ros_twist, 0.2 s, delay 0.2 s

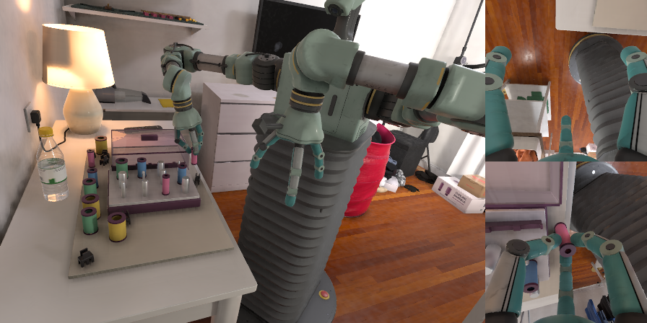R 261 -329 119, -19 19 -96, -47 84 26, 16, tips 0 -16 146, 14 7 146, -14 8 147. L 443 93 268, 0 0 -100, 0 -100 0, 142, tips 0 82 147, 71 -41 147, -71 -41 147. Base. Camera 950 280 553, -77 -46 -45, -56 81 14

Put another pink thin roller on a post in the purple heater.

right_twist: {linear: {x: 0.115, y: 0.003, z: 0.052}, angular: {x: -0.08, y: -0.02, z: -0.27}}
right_gripper: {position: 0.001}
right_thumb: {thumb_x: 0.000, thumb_y: 0.000, thumb_z: 0.000}
right_index: {index_x: 0.000, index_y: 0.000, index_z: 0.000}
right_middle: {middle_x: 0.000, middle_y: 0.000, middle_z: 0.000}
left_twist: {linear: {x: 0.000, y: 0.000, z: 0.000}, angular: {x: 0.00, y: 0.00, z: 0.00}}
left_gripper: {position: 0.142}
left_thumb: {thumb_x: 0.000, thumb_y: 0.000, thumb_z: 0.000}
left_index: {index_x: 0.000, index_y: 0.000, index_z: 0.000}
left_middle: {middle_x: 0.000, middle_y: 0.000, middle_z: 0.000}
cmd_vel: {linear: {x: 0.000, y: 0.000}, angular: {z: 0.00}}
